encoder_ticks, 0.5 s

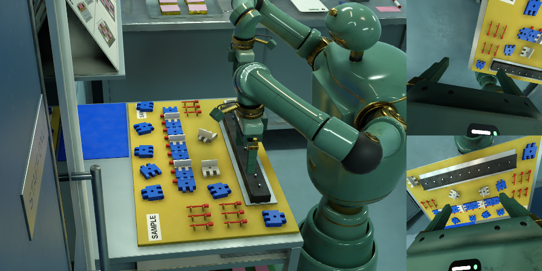R joints 130 26 -89 102 -100 120 -142, 404 -79 320, 0 0 -100, 0 100 0, 110. L joints 128 52 -94 96 -121 137 -5, 470 289 314, 0 1 -100, 0 -100 -1, 110. Torso joints 304. Base. Camera 765 1327 1083, -15 -82 -56, -99 15 4
3525,2340,1030,3212,906,3417,428,110,3507,2635,974,3136,672,3602,1988,110,304,0,0,2048

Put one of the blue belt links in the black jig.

3545,2346,1025,3235,921,3397,453,110,3523,2648,974,3162,680,3593,2007,110,277,0,0,2048
